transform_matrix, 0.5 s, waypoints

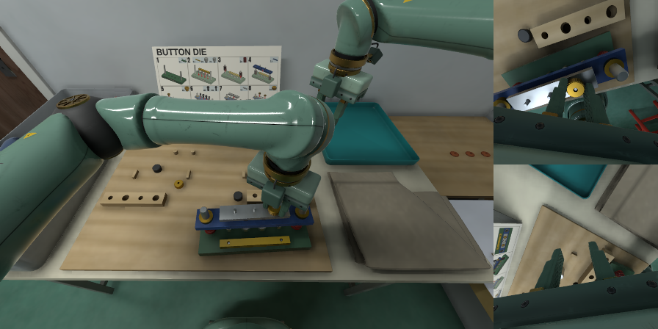R 579 -202 198, 0 0 -100, -74 -67 0, 39. L 361 -60 138, 0 0 -100, -51 -86 0, 26. Base. Head 0 50. Camera 172 -1 499, 64 0 -77, 0 -100 0
right matrix: 0.668 -0.744 -0.002 0.579 -0.744 -0.668 0.004 -0.202 -0.004 -0.001 -1.000 0.198; gripper: 0.039
left matrix: 0.858 -0.513 0.004 0.361 -0.513 -0.858 0.003 -0.060 0.002 -0.005 -1.000 0.138; gripper: 0.026
base: 0.000 0.000 0.000
head: -0.002 0.874

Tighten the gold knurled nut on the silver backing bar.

right matrix: 0.662 -0.750 0.000 0.580 -0.750 -0.662 -0.003 -0.201 0.002 0.002 -1.000 0.198
left matrix: 0.637 -0.771 -0.002 0.361 -0.771 -0.637 0.004 -0.060 -0.004 -0.001 -1.000 0.137; gripper: 0.000
